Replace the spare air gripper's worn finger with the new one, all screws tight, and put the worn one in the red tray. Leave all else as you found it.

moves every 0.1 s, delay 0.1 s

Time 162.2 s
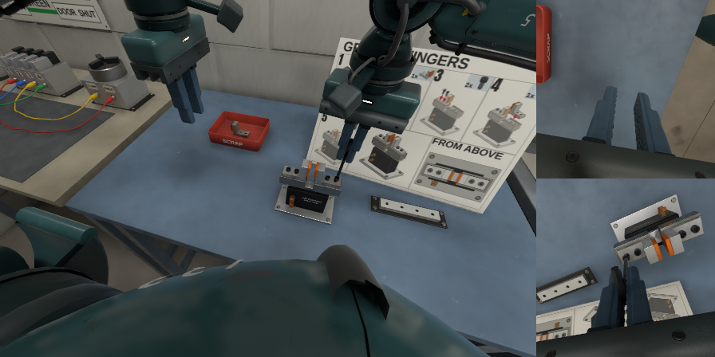C550 R534567316500600499407500536005e600521281 L469554329500600500470500405020e399517309 E517550

R501501500500467500500
R500500500500489500500
hold
hold
R500502500
R500503501
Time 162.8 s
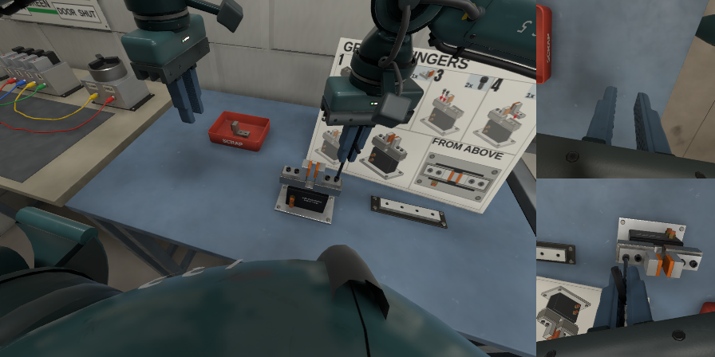C550 R534567316500600499400500496005e600523281 L469554329500600500470500405020e399517309 E517550

R500504501
R500503500
R500503500
R500504500
hold
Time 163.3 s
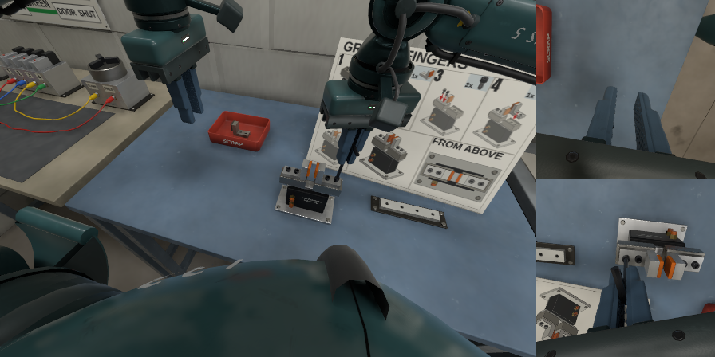C550 R534569316500600499400500496005e600524282 L469554329500600500470500405020e399517309 E517550

hold
R499502500500523500500e501494498
R499502501500546500500
R499502501500553500500
R499502501500554500500
